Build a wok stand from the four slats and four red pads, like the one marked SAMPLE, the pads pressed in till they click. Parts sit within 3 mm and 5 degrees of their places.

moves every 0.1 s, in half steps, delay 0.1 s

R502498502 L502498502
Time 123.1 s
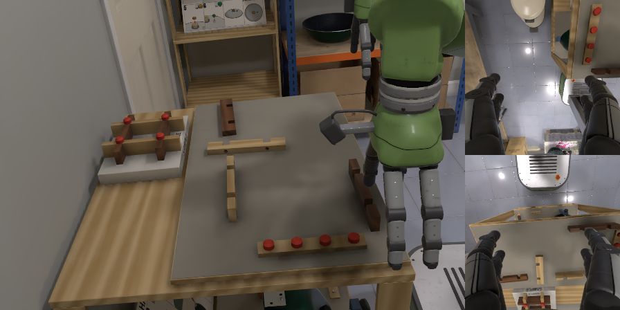C531 R560590488500600500496500400126t518426647i518574647m482574647r482426647e623555523 L540591364500600500503500600126t518574647i518426647m482426647r482574647e600550407

B502504501
R502500502 B508515505
B515529509
B521540513
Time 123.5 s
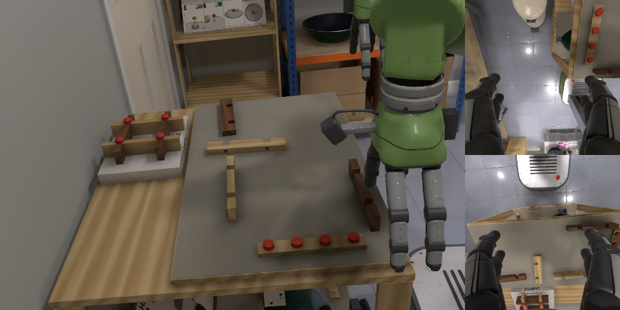C531 R557590483500600499498499400126t518426647i518574647m482574647r482426647e619555516 L540589359499600499502501600126t518574647i518426647m482426647r482574647e598550401

B525547514
B525547515
B522541513
B515530509
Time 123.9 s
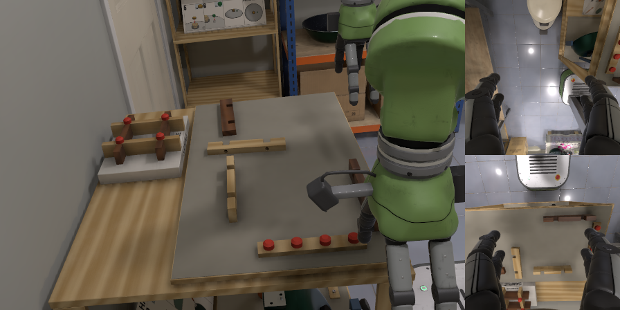C531 R545591456501600501502501400126t518426647i518574647m482574647r482426647e607555496 L532592332500600501498499600126t518574647i518426647m482426647r482574647e591550380

B508516505
hold
hold
hold
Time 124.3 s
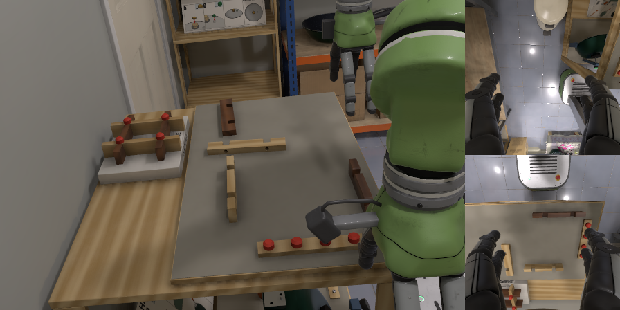C531 R545590454500600500503500400126t518426647i518574647m482574647r482426647e606555493 L533590329499600500497500600126t518574647i518426647m482426647r482574647e590549376

hold
hold
hold
hold
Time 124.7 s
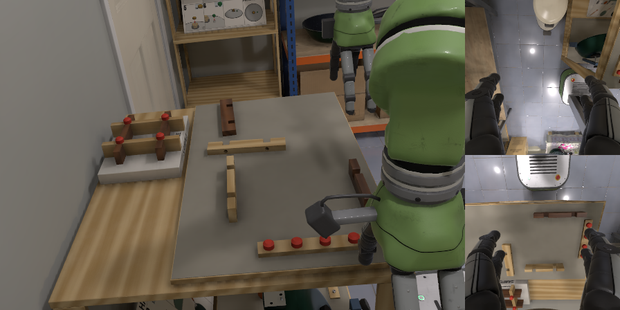C531 R544591453500600500503500400126t518426647i518574647m482574647r482426647e605555492 L532591328500600500497500600126t518574647i518426647m482426647r482574647e590550376

hold
hold
hold
R500502500 L500502500
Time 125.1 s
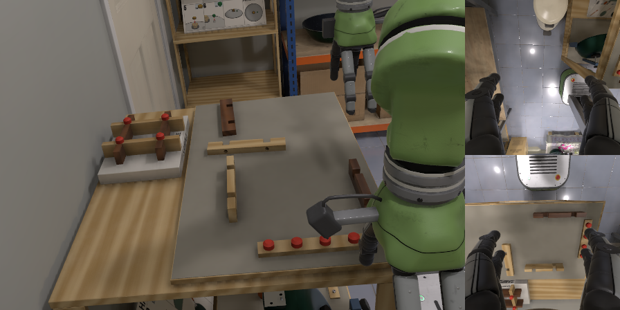C531 R544590453500600500503500400126t518426647i518574647m482574647r482426647e605555492 L533591329499600500497500600126t518574647i518426647m482426647r482574647e590550376

R500512498e498514498 L500514498e498514498
R502528500e500530500 L502528500e500530500
R502542502e500542500 L505540503e500542500
R503542504e500542500 L503540504e500542500
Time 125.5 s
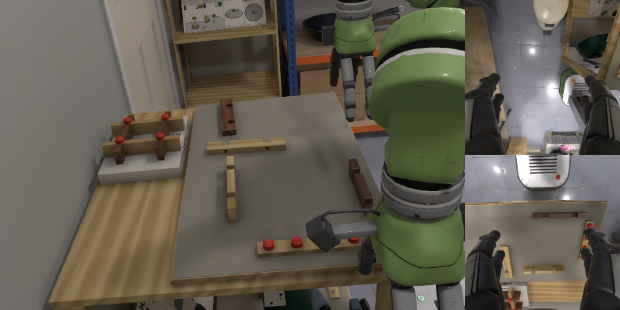C531 R544596453500600500503500400126t518426647i518574647m482574647r482426647e605560492 L533596328500600500497500600126t518574647i518426647m482426647r482574647e590555376

R503534504e500536500 L503532504e498536500
R503516504 L502516502
R502504502
hold
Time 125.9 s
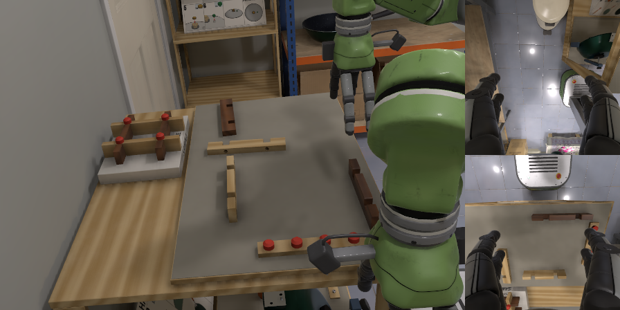C531 R544600453500600500503500400126t518426647i518574647m482574647r482426647e605565492 L533601328500600500497500600126t518574647i518426647m482426647r482574647e590560375

hold
hold
R502502500500506500500t500502500i500499500m500499500r500501500 L496498519502500500500t500498500i500502500m500502500r500498500
R502506498500512500500t500507500i500493500m500493500r500507500 L493500539506502501500t500493500i500507500m500507500r500493500
R503514495500522500500t500512500i500488500m500488500r500512500 L487500568510504501500t500488500i500512500m500512500r500488500
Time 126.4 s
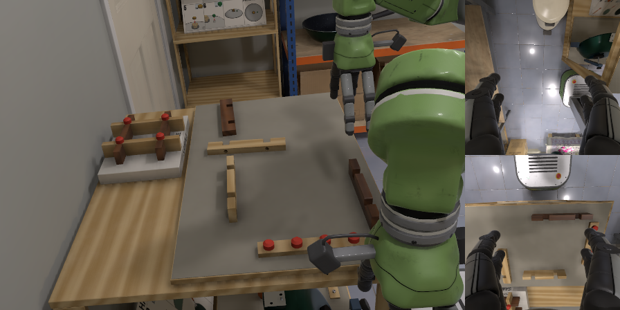C531 R544601453500600500501500400126t518427647i518573647m482573647r482427647e605565492 L532601329500600501497499600126t518573647i518427647m482427647r482573647e590559376

R505518493500530500500t500511500i500489500m500489500r500511500 L482500591514504500500t500489500i500511500m500511500r500489500
R507520491500534500500t500508499i500490499m500490499r500510499e500516498 L478498606516506500500t500492500i500511500m500511500r500489500
R507520491498536502500t500506500i500489500m500489500r500511500e499522496 L477498612518506500500t500494500i500511500m500511500r500489500
R505520489498536502500t500505500i500489500m500489500r500511500e500518498 L477500614518506500500t500495500i500511500m500511500r500489500e500496530
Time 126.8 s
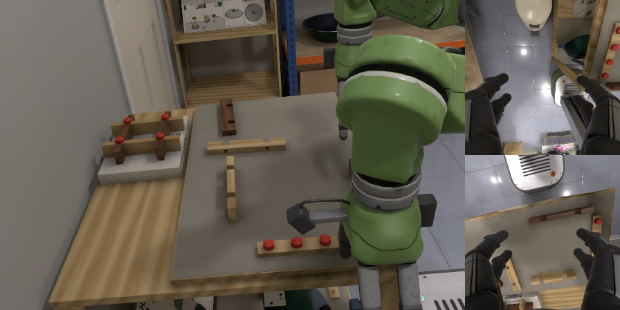C531 R545605451500600500478500402101t518441647i518558647m482558647r482442647e605568492 L528601350499599511501489599101t518559647i518442647m482442647r482558647e591556384

R505520489500538500500t500506500i500488500m500488500r500512500e500512498 L477500614518506500500t500495500i500511500m500511500r500489500e498504529
R505522489500538500500t500507500i500489500m500489500r500511500e500508498 L479500614518506500500t500493500i500511500m500511500r500489500e495508525
R505520489498538500500t500508500i500489500m500489500r500511500e502508498 L479498612520506499500t500492500i500511500m500511500r500489500e495502525
R506522487498536500500t500508500i500488500m500488500r500512500 L481496612520506499500t500491500i500512500m500512500r500489500e493498523
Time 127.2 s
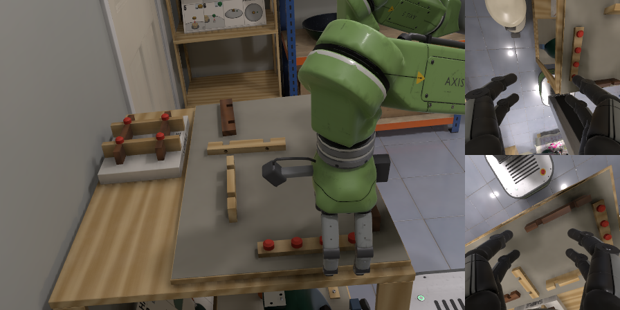C531 R545610448500600500453500412079t518449647i518544647m482544647r482456647e605570491 L523602373501597523505477597080t518551647i518456647m482456647r482544647e591558390

R506522487500536500500t500509500i500488500m500488500r500512500e500504498 L483494609518504500500t500491500i500512500m500512500r500488500e491504521
R505522489500538500500t500509500i500488500m500488500r500512500e502506498 L486496591516504498500t500491500i500511500m500511500r500489500e490508517
R505520489498538502500t500509500i500495500m500495500r500505500 L489498566512504498500t500492500i500505500m500505500r500495500
R505522489500536502500t500512500i500495500m500495500r500505500 L493498537t500489500i500504500m500504500r500495500
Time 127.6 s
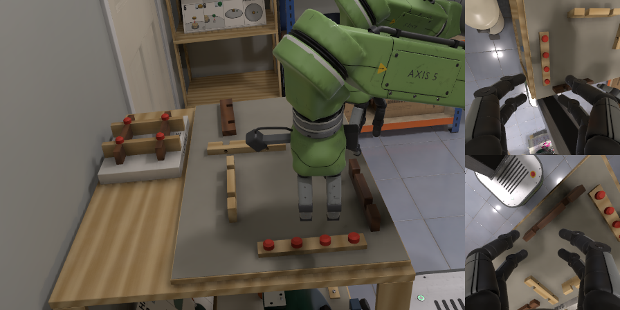C531 R546614446500600500430500428054t518460647i518530647m482530647r482470647e606571491 L519601394503594533508467594055t518540647i518469647m482469647r482531647e590558394

R505522489500536500500t500508500i500499500m500499500r500501500 L498498512504500501500t500499499i500503499m500503499r500497499
R504522487500538500500t500506499i500487497m500487497r500513497 Lt500493499i500514497m500514497r500486497
R506522487498538500500t500502500i500499500m500499500r500501500 Lt500497500i500501500m500501500r500499500
R507522489498536500500t500504499i500496499m500496499r500504499 Lt500495501
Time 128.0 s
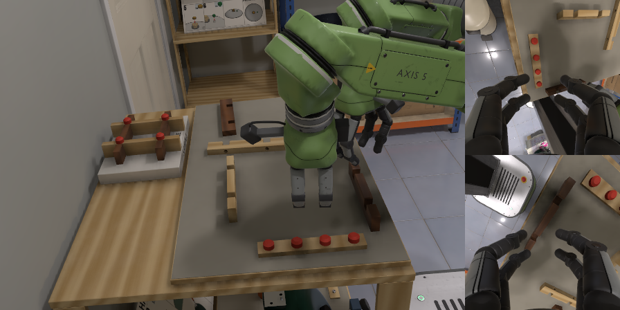C531 R547619443500600500414500450037t518470646i518523646m482523646r482477646e606572490 L518601397503593536508464593040t518532646i518477645m482477645r482523645e589558394

R507522491500536500500t500503500i500505501m500505501r500495501 Lt500497500
R505520489500538502500
R505520489498538502500
R505518489498536500500i500501500m500501500r500499500
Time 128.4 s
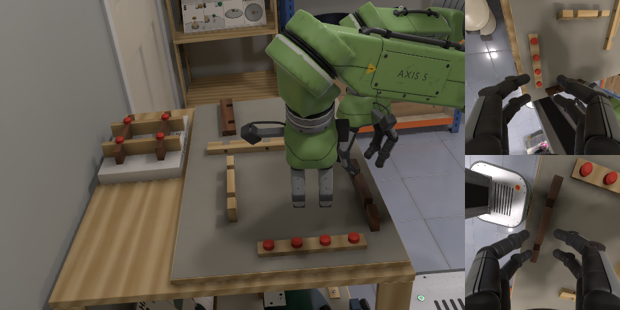C531 R548624441500600500403500475037t518473646i518526646m482526646r482474646e606572490 L518601397503593536508464593040t518528646i518473647m482473647r482527647e589558394

R505518489500532500500
R503514492500524500500
R503508495500516500500
hold
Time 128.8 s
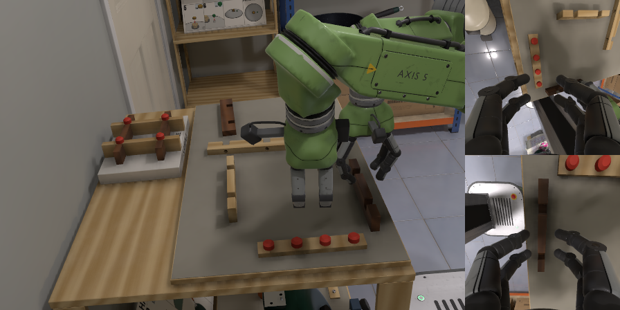C531 R548627438500600500400500496037t518473646i518527646m482527646r482473646e605572489 L518601397503593536508464593040t518528646i518472647m482472647r482527647e589558394

R502500502498502502500
hold
R502500502500500500500
hold
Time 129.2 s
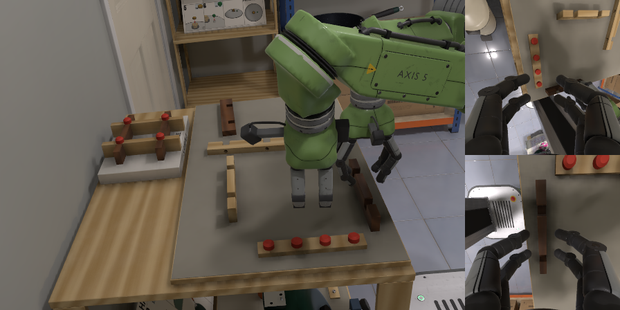C531 R548628438499600500400499498037t518473646i518527646m482527646r482473646e606573489 L518601397503593536508464593040t518528646i518472647m482472647r482527647e589558394

hold
R500512502
R500526500
R502536500
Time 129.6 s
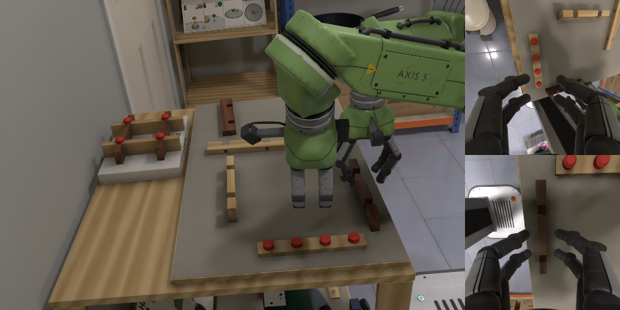C531 R548630438500600500400500498037t518473646i518527646m482527646r482473646e606574489 L518601397503593536508464593040t518528646i518472647m482472647r482527647e589558394

R502536500t500502500i500498500m500498500r500502500
R502526500t500504500i500495500m500495500r500505500
R502512500
R502504502t500504500i500495500m500495500r500505500
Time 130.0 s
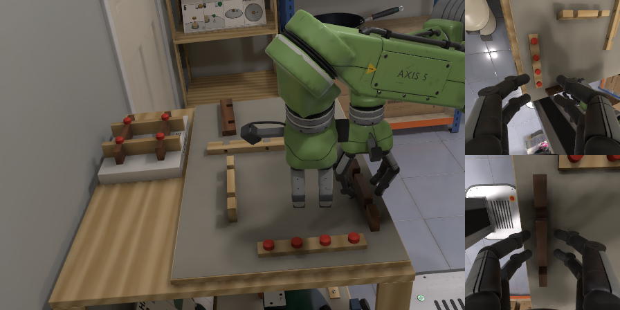C531 R548636438500600500400500498032t518476646i518524646m482524646r482476646e606576489 L518601397503593536508464593040t518528646i518472647m482472647r482527647e589558394

Rt500504500i500495500m500495500r500504500
Rt500504500r500504500
Rt500504500i500495500m500495500r500504500
Rt500504500i500496500m500496500r500504500
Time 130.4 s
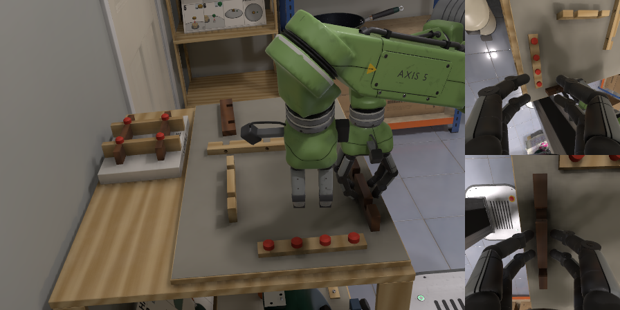C531 R548636438500600500400500498021t518481646i518519646m482519646r482481646e606576489 L518601397503593536508464593040t518528646i518472647m482472647r482527647e589558394

Rt500504500i500495500m500495500r500504500
Rt500504500i500495500m500495500r500504500
Rt500504500i500495500m500495500r500505500
Rt500504499i500494498m500494498r500506498
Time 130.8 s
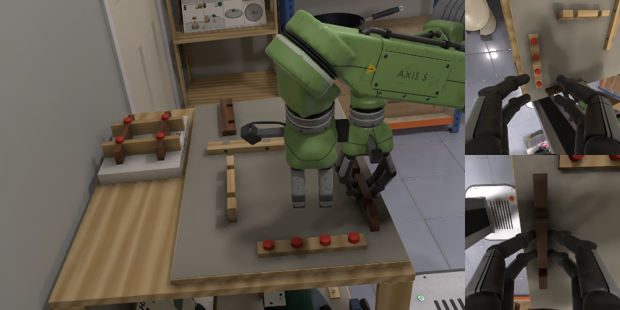C531 R548636438500600500400500498013t518485647i518514647m482514647r482484647e606576489 L518601397503593536508464593040t518528646i518472647m482472647r482527647e589558394

Rt500514494i500480490m500480490r500521490
R500490502t500523488i500467481m500467481r500533481
R500476502t500525486i500465478m500465478r500536478
R494460503
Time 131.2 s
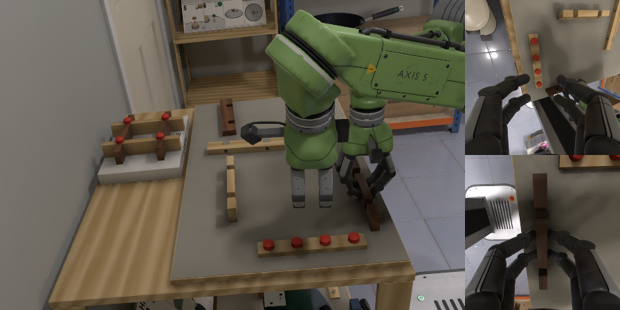C531 R548636438500600500400500498010t518486646i518513646m482512646r482486646e606576489 L518601397503593536508464593040t518528646i518472647m482472647r482527647e589558394

R487446506r500534479
R467450511
R444470518
R421492525
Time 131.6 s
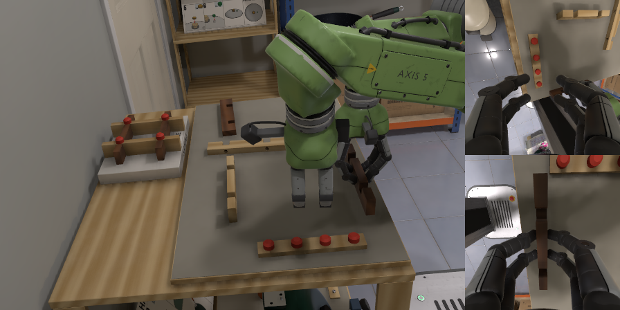C531 R545627439500600500400500497009t518487646i518512646m482512646r482487646e604572488 L518601397503593536508464593040t518528646i518472647m482472647r482527647e589558394

R407506531
R403512531
R409514529
R425512524
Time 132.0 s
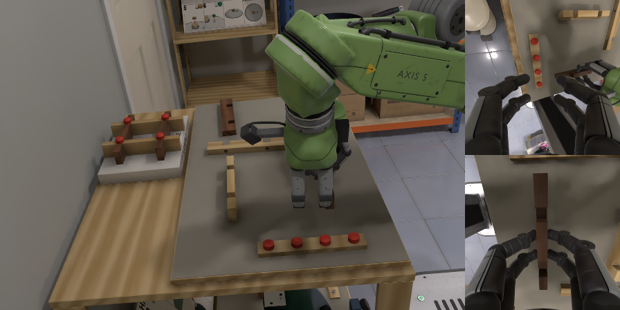C531 R526627445501600500400501498009t518487646i518512646m482512646r482487646e591570484 L518601397503593536508464593040t518528646i518472647m482472647r482527647e589558394

R446508519
R469504512
hold
hold
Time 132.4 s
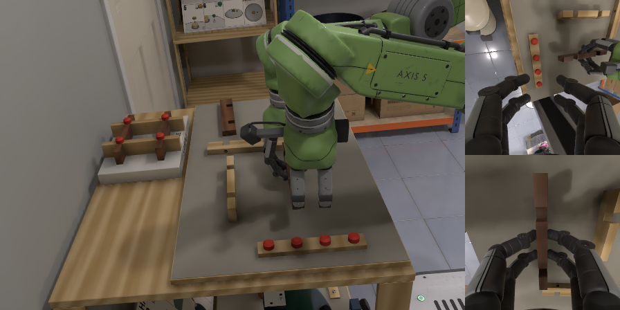C531 R513629449500600500400500498009t518487646i518512646m482512646r482487646e582569483 L518601397503593536508464593040t518528646i518472647m482472647r482527647e590558394

hold
hold
hold
hold
R502498502
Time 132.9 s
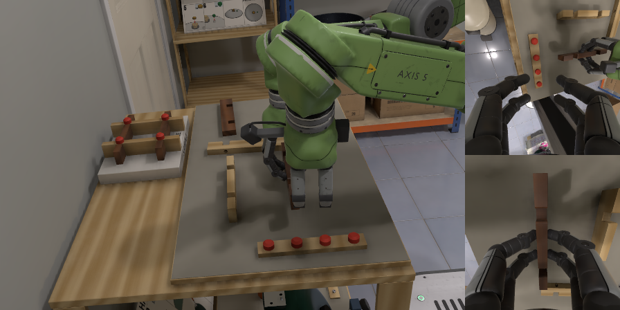C531 R513629449500600500400500498009t518487646i518512646m482512646r482487646e582569483 L518601397503593536508464593040t518528646i518472647m482472647r482527647e590558394

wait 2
R500508500
R498520500e496516499 Le498498500
R498530500
R500532502
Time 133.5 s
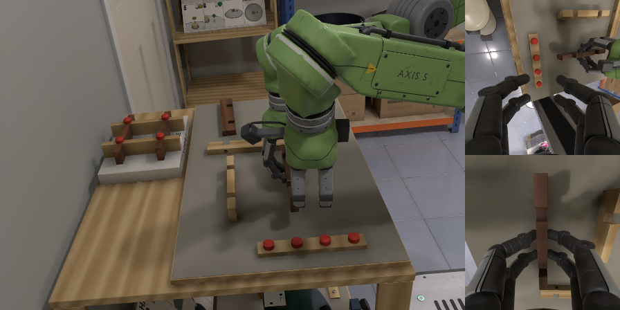C531 R513632448500600500400500498009t518487646i518512646m482512646r482487646e582572483 L518601397503593536508464593040t518528646i518472647m482472647r482527647e590558394

R500522502 L502498502
R502514502
hold
hold
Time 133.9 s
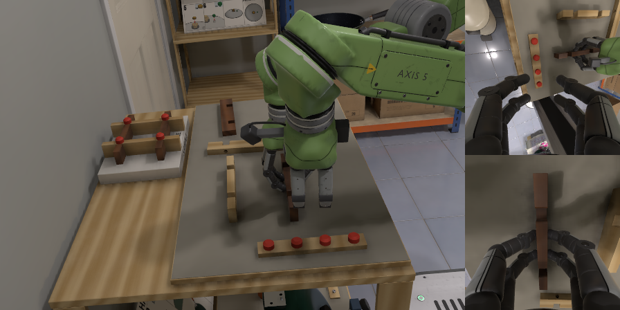C531 R513637448500600500400500498009t518487646i518512646m482512646r482487646e582573483 L518601397503593536508464593040t518528646i518472647m482472647r482527647e590558394

hold
Rt500518491i500473485m500473485r500527486
R502498502t500506497i500490496m500490496r500510496
Rt500499500i500501500m500501500r500499500
Rt500499500i500501500m500501500
Rt500499500i500501500m500501500r500499500
